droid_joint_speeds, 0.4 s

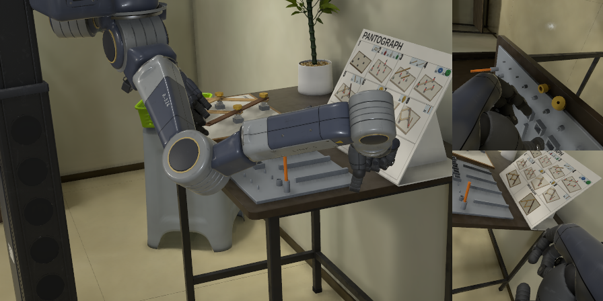R joints 87 59 -44 58 93 -109 -73, 359 -522 134, 6 30 -95, 70 67 26, 16, tips 18 25 107, 17 68 108, 6 43 74, -10 40 66, -22 39 60. L joints 56 79 -116 137 41 -45 -26, 323 66 91, 61 0 -79, 28 94 21, 19, tips 15 -23 124, 16 -70 125, 6 -43 74, -10 -40 66, -21 -39 59. Torso joints 503. Base. Camera -366 -1539 629, 40 86 -33, 90 -44 -6

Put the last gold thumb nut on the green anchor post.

[0.00, 0.00, 0.00, 0.00, 0.00, 0.00, 0.00, 0.83, 0.000, 0.000, 0.000, 0.000, 0.000, 0.000, 0.000, 0.000, 0.000, 0.000, 0.000, 0.000, 0.000, 0.000, 0.000, -0.04, -0.27, -0.36, -0.03, -0.53, 0.06, -0.08, 0.80, 0.000, 0.000, 0.000, 0.000, 0.000, 0.000, 0.000, 0.000, 0.000, 0.000, 0.000, 0.000, 0.000, 0.000, 0.000, 0.000, 0.000, 0.000, 0.000]
